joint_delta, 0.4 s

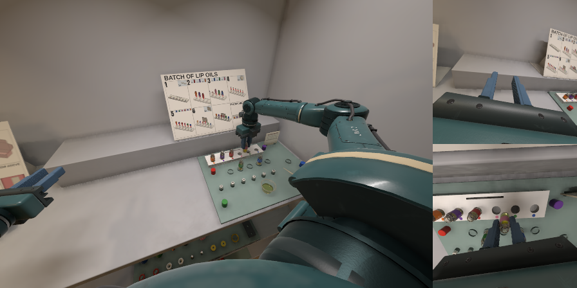R joints 82 72 -93 76 90 -79 12, 459 -515 85, 0 0 -100, -13 -99 0, 22. L joints -61 136 33 118 -36 -43 -36, 562 141 244, 86 -50 -14, -50 -86 0, 32. Torso joints 415. Base. Head -37 38. Camera 98 -53 535, 63 -48 -61, -61 -79 0

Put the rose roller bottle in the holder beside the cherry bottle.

R488462503480496509503491 L500499500500499500500500 B500500500 E501500
